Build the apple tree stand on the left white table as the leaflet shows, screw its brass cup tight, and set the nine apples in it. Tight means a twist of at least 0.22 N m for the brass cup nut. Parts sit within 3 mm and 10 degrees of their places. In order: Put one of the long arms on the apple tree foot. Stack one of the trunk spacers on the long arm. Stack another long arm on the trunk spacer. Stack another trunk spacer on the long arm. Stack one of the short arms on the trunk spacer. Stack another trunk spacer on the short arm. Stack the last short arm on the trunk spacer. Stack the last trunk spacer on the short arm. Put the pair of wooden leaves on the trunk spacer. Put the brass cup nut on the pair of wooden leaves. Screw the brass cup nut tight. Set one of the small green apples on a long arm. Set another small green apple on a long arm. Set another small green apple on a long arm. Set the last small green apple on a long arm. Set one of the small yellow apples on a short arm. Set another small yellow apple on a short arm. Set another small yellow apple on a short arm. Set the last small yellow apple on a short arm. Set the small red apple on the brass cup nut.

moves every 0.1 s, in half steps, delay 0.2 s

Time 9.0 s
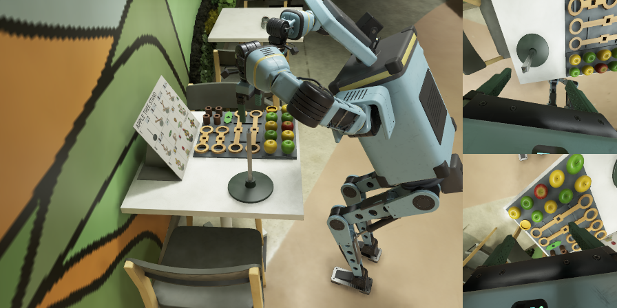C538 R538689622500600500451500413110e596648670 L506675532499600500549500587110e543630464

hold
R500494500 L500496500
R500482500e494506500 L500484500e508476501
R500468500e492502501 L502468500e514454503
R500456500500500502500e494488496 L502454500500500502500e516444503
R502448498e496478494 L500446500e514444505
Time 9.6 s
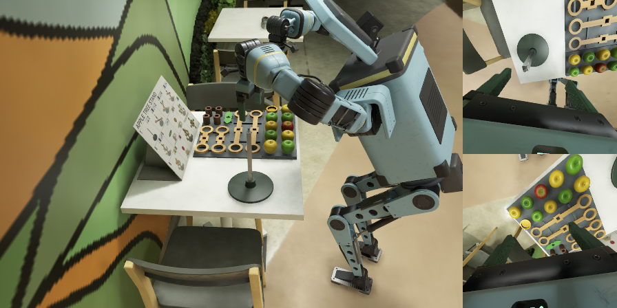C538 R538685622499600500451500413110e595648670 L506671531499600500549500587110e544625464

R502448498e497472492 L500448498e512446505
R500456500e499470492 L500458498e510452503
R498462500e500470494 L500462500e508456503
R500462500e502470494 L500462500e508456503
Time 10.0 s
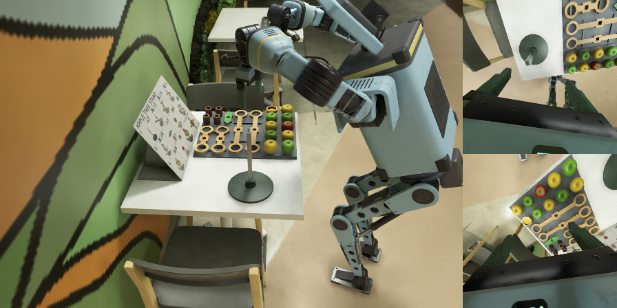C538 R538675622499600500451499413110e595644669 L506661531498600500549501587110e546616465

R500462500e502470494 L500462500e508456501
R500462500e502468494 L500462500e506456502
R500462500e504468494 L500462500e506454502
R500464500e503468492 L500464500e506452504
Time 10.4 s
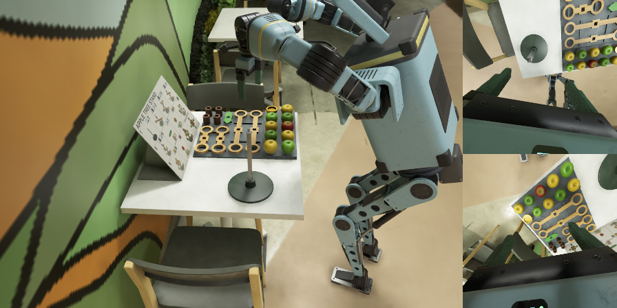C538 R538665622499600500451499413110e595635667 L506651531498600500549501587110e548603466

R500474500e504472494 L498472502e504452504
R498490500e504486496 Le500466504
R498502500500500498500e500502498 L498502500500500498500
hold
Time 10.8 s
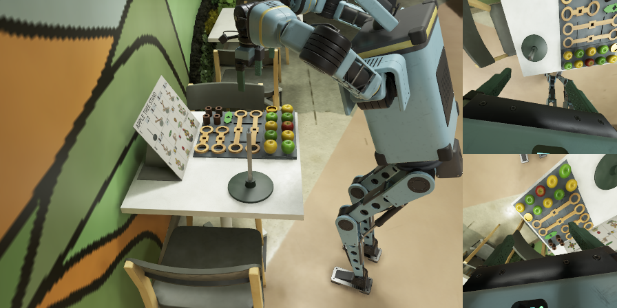C538 R538659622499600500451499413110e596630666 L506645532498600500549501587110e549593467

R500498500
hold
hold
B500500502
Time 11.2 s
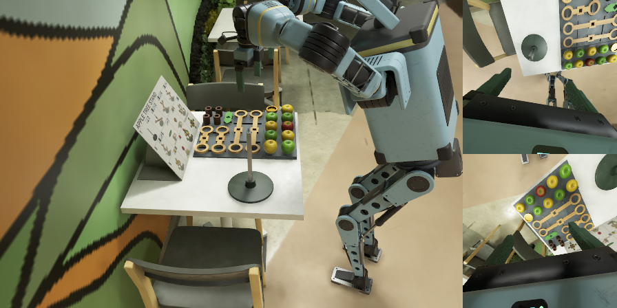C538 R538660622500600500451500413110e595631665 L506646531499600500549500587110e549594467

B502502510
B503505522
B505508534
B507510545
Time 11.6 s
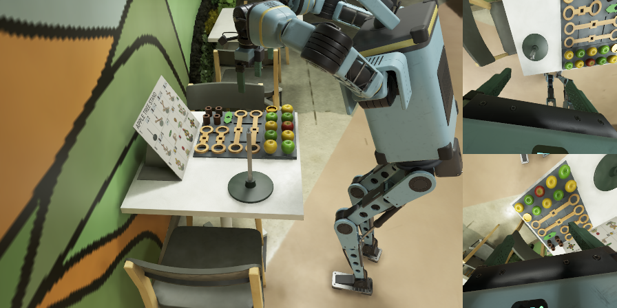C538 R535660618500600500454500411110e591631663 L506646527499600500546500589110e551594464

L498500498 B508512555
B508514562
B509516568
B510516572
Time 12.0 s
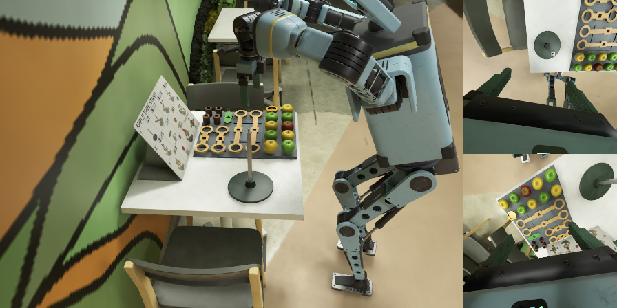C538 R522660600500600500467500406110e575631655 L506646506499600500533500594110e558594452

B510517575
B510517575
B510516573
B510515569
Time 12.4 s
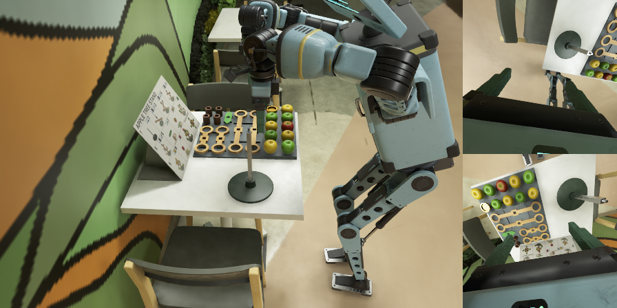C538 R507660562500600500491500400110e542631626 L515646467499600500508500600110e581594426

B509514563
B507513555
B506510546
B505508535
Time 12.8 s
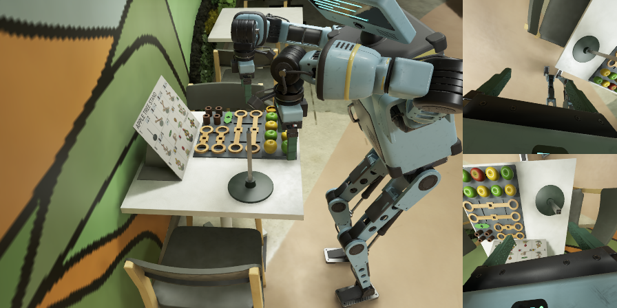C538 R501660531500600500511500401110e523631601 L528646439499600500488500599110e601594413

B504505524
B502502512
hold
hold
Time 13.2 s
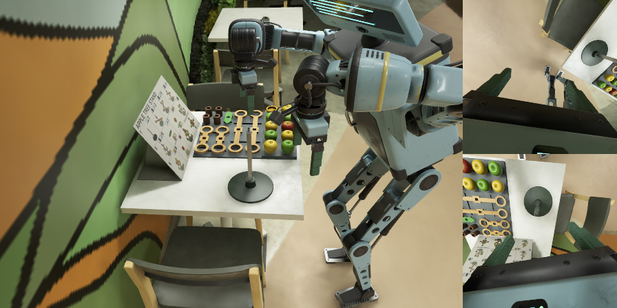C538 R501660519500600500519500402110e517631589 L535646429499600500480500598110e610594408

hold
hold
R500502502
R499508516500500502500e500496520
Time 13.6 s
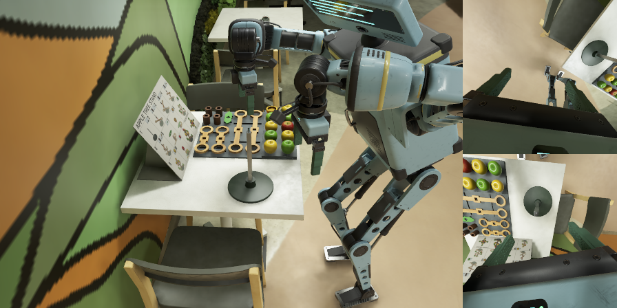C538 R501660519500600500519500402110e517631590 L535646430499600500481500598110e610594409

R499516534498500504500e502486546
R496528556499500508500e506480576
R496538575499500508500e507496592
R497542591498500506500e507520596
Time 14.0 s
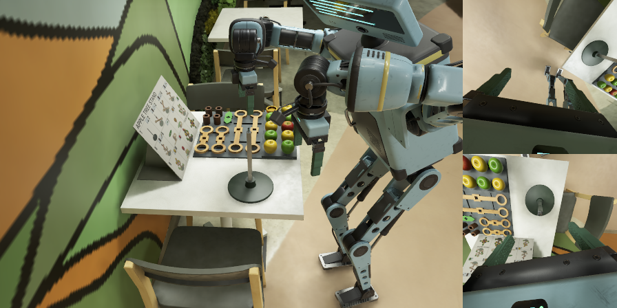C538 R501662524497600499519500402110e517629595 L535646430499600500481500598110e610594408

R498538598e514528599
R500534602500500498500e521524597
R500528604502500494500
R502530608503500492500
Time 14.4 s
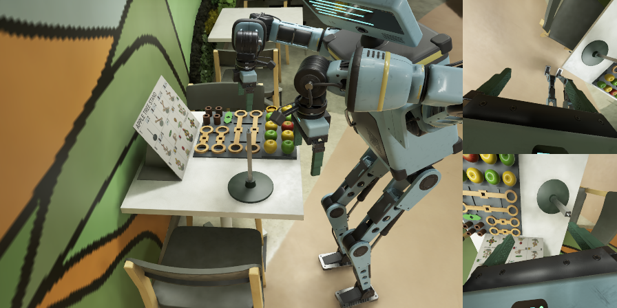C538 R500672548493600498519500402110e521633622 L535646430499600500481500598110e610594408

R502526604502500494500
R501524594502500494500
R500522582
R501516560502500498500
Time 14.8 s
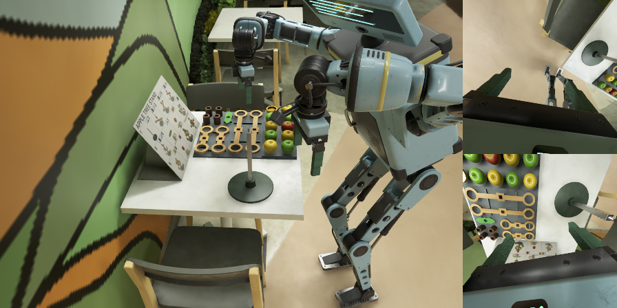C538 R501678570498600499519500402110e529639641 L535646430499600500481500598110e610594408

R501510538502500498500
R499506518
hold
R500500500
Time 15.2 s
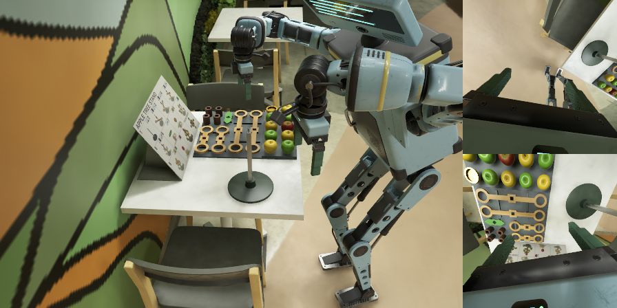C538 R501681580499600500519500402110e534641647 L535646430499600500481500598110e610594408

hold
hold
R500504500498504498500e502496502
R502514498494512496500e507498508
R504528498487522493500e511506513
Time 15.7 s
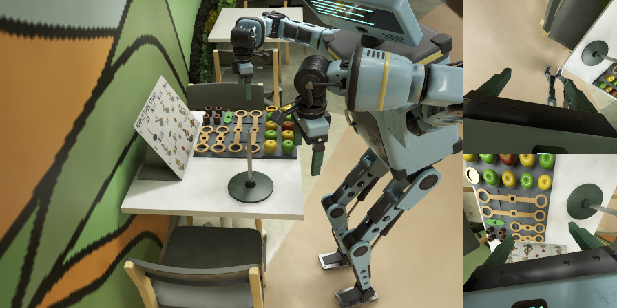C538 R501681580500600500518500402110e534641648 L535646430499600500481500598110e610594408

R508544497483534487500e518514523
R510556497477546482500e524518528
R512560495474556478500e529522532
R512564497472566474500e535522535
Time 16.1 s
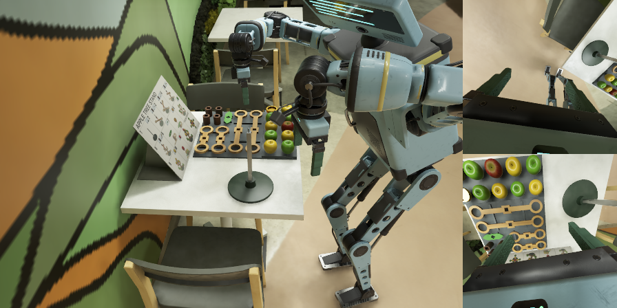C538 R503690579508599486492486401110e538643652 L535646430499600500481500598110e610594408

R510566501472574470500e541520539
R505564508471580468500e545518539
R501564512473584466500e547520537
R497560518475584466500e547516535
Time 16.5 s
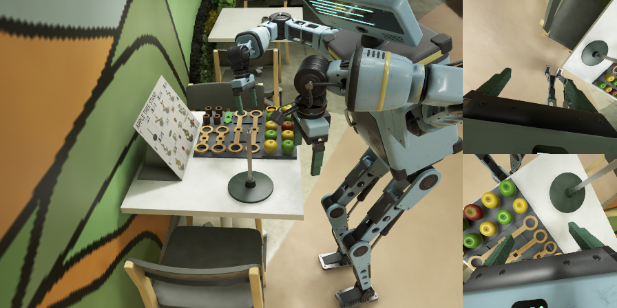C538 R505705579513590459438475426110e546648660 L535646430499600500481500598110e610594408

R496556526477580468500e549516532
R494548531482572469500e544510529
R492540531484564473500
R494536529488552479500
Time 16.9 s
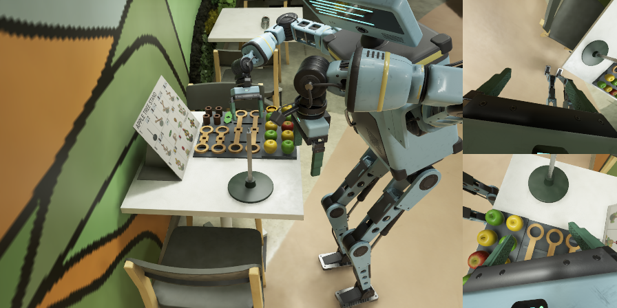C538 R504717585503579438403488480110e556651667 L535646430499600500481500598110e610594408

R496524524493538487500
R497514516495522492500
R499506508498510496500
hold
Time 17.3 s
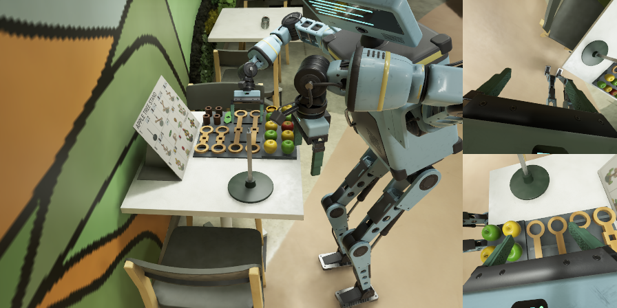C538 R503723590492574434401500511110e562652670 L535646430499600500481500598110e610594408

hold
R507512513500498500460
R515524533500500500460
R522540556500500500460
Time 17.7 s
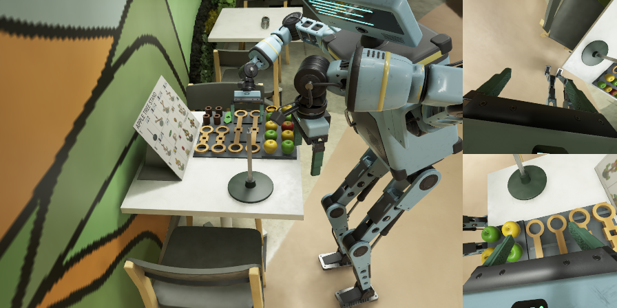C538 R503724591492574434401500512103e563652670 L535646430499600500481500598110e610594408

R527550570500500500465
R530556576
R529554570
R520546549
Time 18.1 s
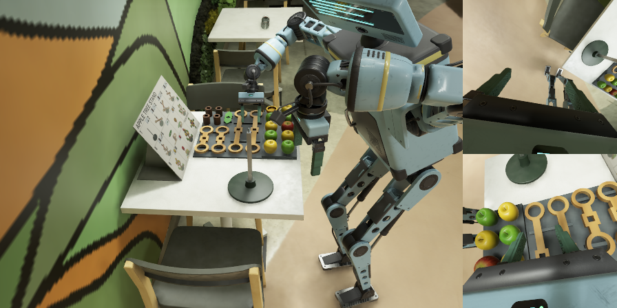C538 R509734606492574434401500512053e570653673 L535646430499600500481500598110e610594408

R510534525
R505518508
R502506502
hold
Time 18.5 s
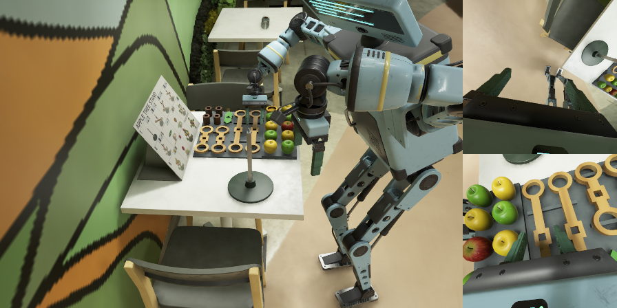C538 R512742613492574434401500512053e571654674 L535646430499600500481500598110e610594408

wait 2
R498518500
R496536502500498500500
R498540502
R500532500
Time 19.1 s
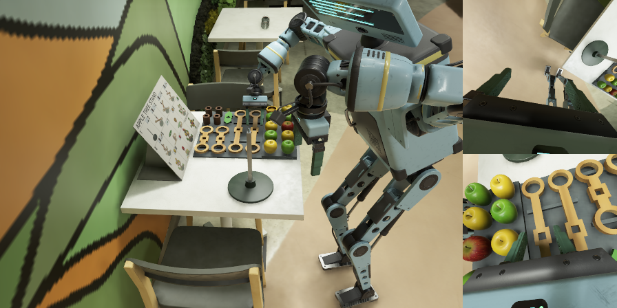C538 R511745613492574434401500512053e569656673 L535646430499600500481500598110e610594408

R502520500e485504493
hold
hold
R500500500500500500460
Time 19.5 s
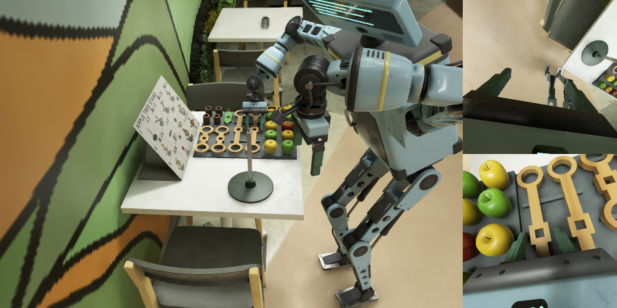C538 R512751613493574433401501511053e566657671 L535646430499600500481500598110e610594408

R500500500500500500460
R500500500500500500460
R500500500500500500490
R500500500500500500490
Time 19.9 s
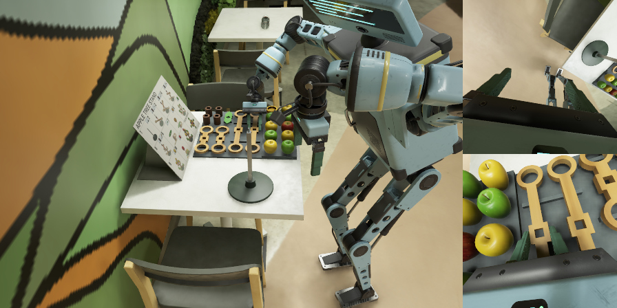C538 R511751613492574433401500512037e566657671 L535646430499600500481500598110e610594408

R500500500500500500490
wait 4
R500478500
R500454496
R502430476
R506414451498500500500
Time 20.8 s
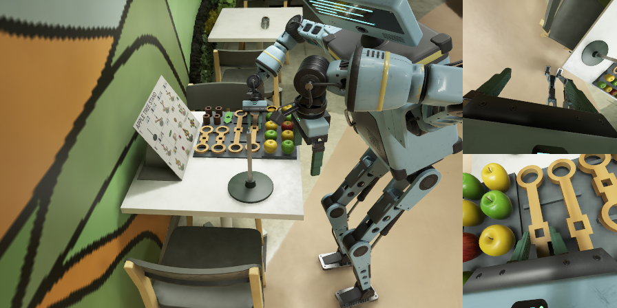C538 R511746613492574434401500512037e569655673 L535646430499600500481500598110e610594408

R511414429498498500500
R515420413498496500500
R517424404498496500500
R519428402498496500500
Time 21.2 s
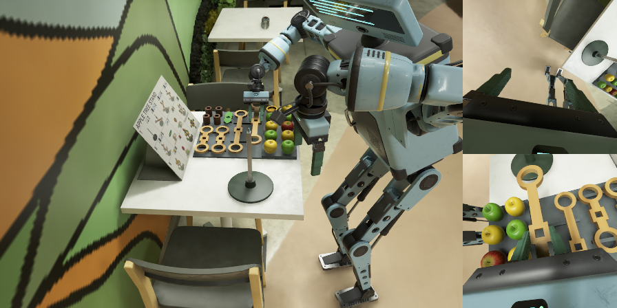C538 R513730601493574433401500511037e573652674 L535646430499600500481500598110e610594408

R520430400498496500500
R520430400498496498500
R518430400e442488474
R514430399500498500500e431480467
